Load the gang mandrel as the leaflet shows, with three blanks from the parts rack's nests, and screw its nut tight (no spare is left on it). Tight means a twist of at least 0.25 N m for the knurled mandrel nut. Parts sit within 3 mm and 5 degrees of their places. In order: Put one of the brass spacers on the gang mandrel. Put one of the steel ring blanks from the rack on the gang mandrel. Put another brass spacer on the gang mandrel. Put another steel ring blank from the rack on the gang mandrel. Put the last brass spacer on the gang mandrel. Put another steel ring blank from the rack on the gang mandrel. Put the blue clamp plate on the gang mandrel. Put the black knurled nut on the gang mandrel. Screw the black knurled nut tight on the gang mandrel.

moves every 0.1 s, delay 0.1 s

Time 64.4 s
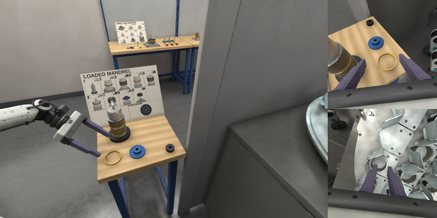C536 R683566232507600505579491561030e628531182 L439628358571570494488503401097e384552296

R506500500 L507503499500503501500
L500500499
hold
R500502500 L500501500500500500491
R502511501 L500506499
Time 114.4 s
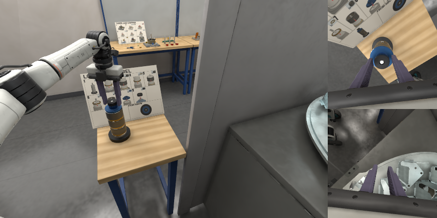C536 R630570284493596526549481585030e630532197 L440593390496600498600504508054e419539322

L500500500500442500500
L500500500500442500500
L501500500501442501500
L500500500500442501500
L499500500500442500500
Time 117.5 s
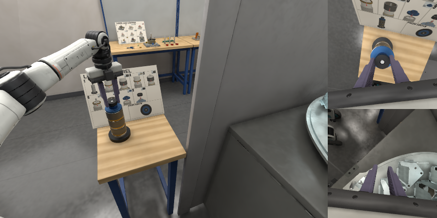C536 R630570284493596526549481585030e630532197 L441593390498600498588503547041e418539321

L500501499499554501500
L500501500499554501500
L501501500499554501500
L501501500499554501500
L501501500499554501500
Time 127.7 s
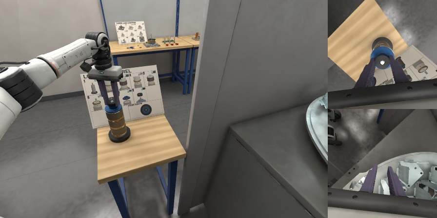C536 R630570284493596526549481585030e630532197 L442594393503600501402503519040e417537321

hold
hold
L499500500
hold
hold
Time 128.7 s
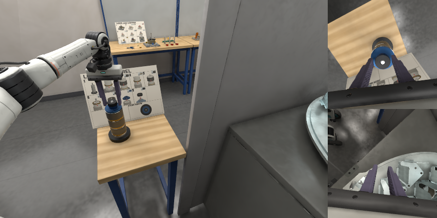C536 R630570284493596526549481585030e630532197 L442594393503600502404503472053e417537321

L500500500500443501500
L500499500501443500500
L500499500501444500500
L499500500501444500500
L500500500500444500500
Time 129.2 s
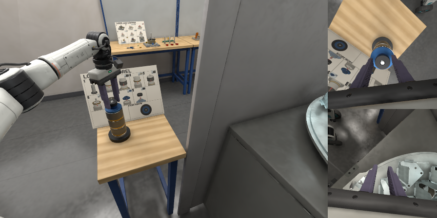C536 R630570284493596526549481585030e630532197 L440594393498600504480503402053e417538321

L500500500500444500500
L501500500501444500500
L501500500501444500500
L500500500501444500500
L500500500500444500500
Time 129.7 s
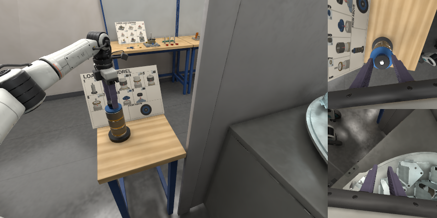C536 R630570284493596526549481585030e630532197 L440594391496600501577504437053e418538322

L499500500500443500500
L500500500501443500500
L500500500501444500500
L500500500500444500500
L500500500500444500500
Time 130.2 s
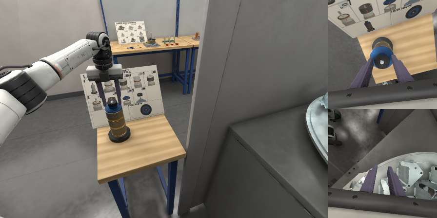C536 R630570284493596526549481585030e630532197 L441594390497600497592504540053e419539322

L500500500500444501500
L500500499500444501500
L501500499500444500500
L500500500501444500500
L499501500501444500500
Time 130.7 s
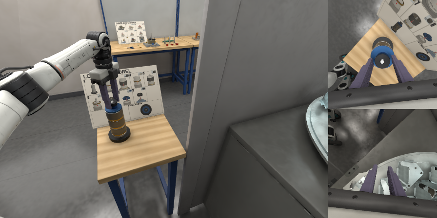C536 R630570284493596526549481585030e630532197 L443594390501600496508504600053e419540322

L499500500500444500500
L500500500500447500500
L501500500500468500500
L500500500500489500500
hold
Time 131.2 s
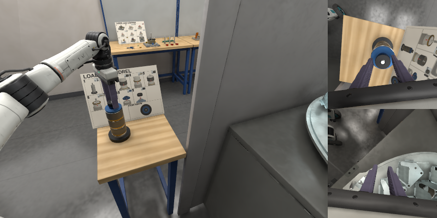C536 R630570284493596526549481585030e630532197 L443594392503600498432503573053e418541321

hold
L500500500500501500479
hold
hold
hold
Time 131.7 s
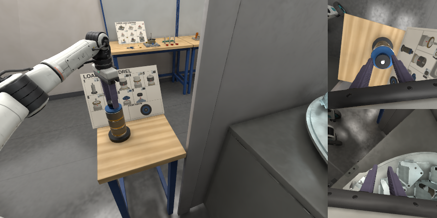C536 R630570284493596526549481585030e630532197 L443594392503600498431503573053e418541322

hold
hold
L500500499499504500500
L500500499499522500500
L500500499499542500500
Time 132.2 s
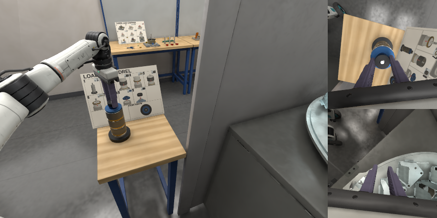C536 R630570284493596526549481585030e630532197 L443594392502600498437503578041e418541322

L500500499499551500500
L500500500499552500500
L500500500499552500500
L500500500499552500500
L500500500499552500500
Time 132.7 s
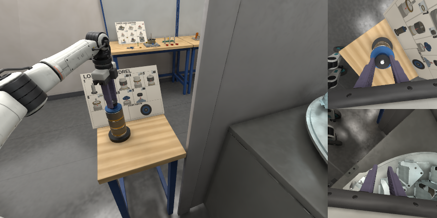C536 R630570284493596526549481585030e630532197 L442594390500600497528503596041e418540321

L501500500499552501500
L501500500499553501500
L501499500499553501500
L500499500499552501500
L500499500499552501500
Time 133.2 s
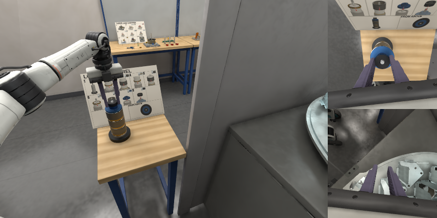C536 R630570284493596526549481585030e630532197 L441594390497600498596503527041e418539321

L500499500499553501500
L501499500500553501500
L501499500500553501500
L501499501500553501500
L501499501500553500500
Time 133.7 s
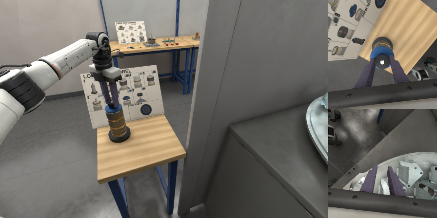C536 R630570284493596526549481585030e630532197 L439594391496600501574503433041e418538321

L501499501500553500500
L501499500500554500500
L501499500500554500500
L501499500500553500500
L501499500499554500500
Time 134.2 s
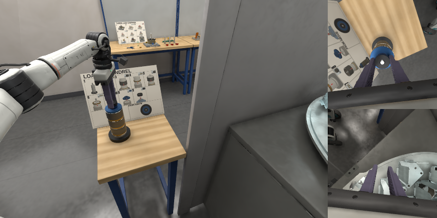C536 R630570284493596526549481585030e630532197 L440594393499600504483503401041e417538321

L501499500499554500500
L501499500500554500500
L501499500500554500500
L501499500499555500500
L501499500499555500500
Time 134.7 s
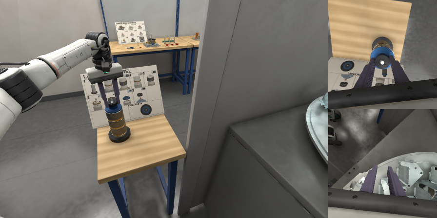C536 R630570284493596526549481585030e630532197 L441594393502600503408503461040e417537321

L501500500500551500500
L500500500500532500500
L501500500500512500500
hold
hold
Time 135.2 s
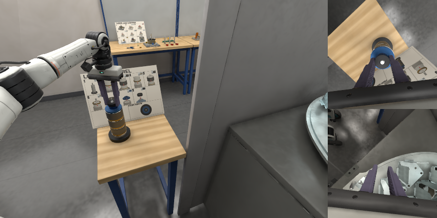C536 R630570284493596526549481585030e630532197 L442594393503600500401503517040e417537321

L501500500500503500540
hold
hold
hold
L499500499500501500500
hold
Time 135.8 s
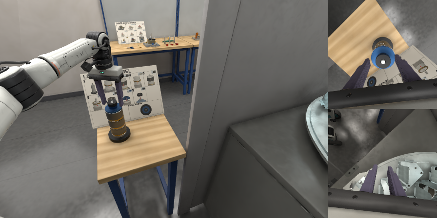C536 R630571284493596526549481585030e630532197 L443594393503600500402503519080e417537321

L499500500
hold
L500499500
hold
L500498500
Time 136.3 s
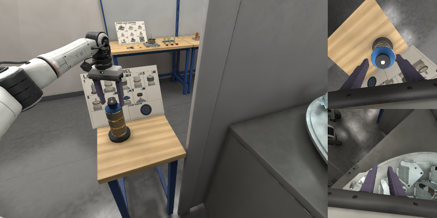C536 R630570284493596526549481585030e630532197 L442594393503600500402503519080e417537321

L500489500
L499479498
L496472488
L492470475
L487475461
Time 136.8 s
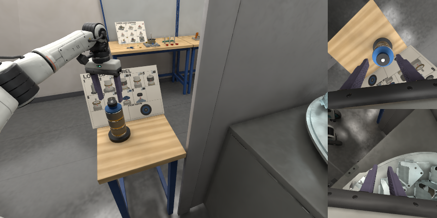C536 R630571284492596526549481585030e630532197 L441582387503600501402503519080e411533319

L484483451
L484488449
L487491453
L492495470
L497498488
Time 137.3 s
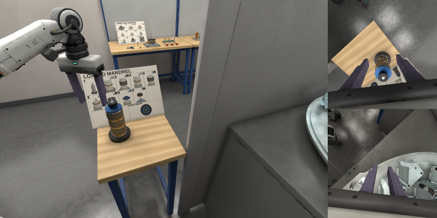C536 R630570284492596526549481585030e630532197 L434575365503600502402502519080e391534305

hold
hold
hold
hold
hold
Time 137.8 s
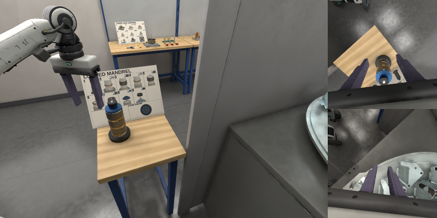C536 R630570284493596526549481585030e630532197 L433575363503600501402503519080e391534305

hold
hold
hold
hold
hold
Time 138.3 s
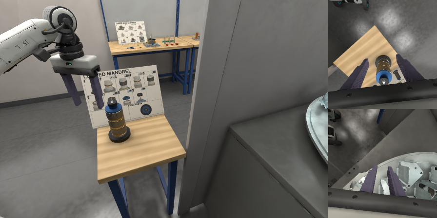C536 R630570284493596526549481585030e630532197 L433575363503600500402503519080e391534305

done
